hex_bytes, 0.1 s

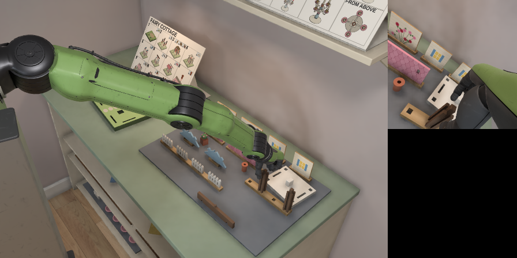R 247 923 883, 0 100 0, 75 0 66, 26, tips 15 18 124, 15 75 126, 6 44 75, -10 40 66. Base. Camera 1859, 1 64 77, 100 -1 0

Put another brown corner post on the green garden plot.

8037FA7EE800800800BA6800800800800800800800800800800800800800800800
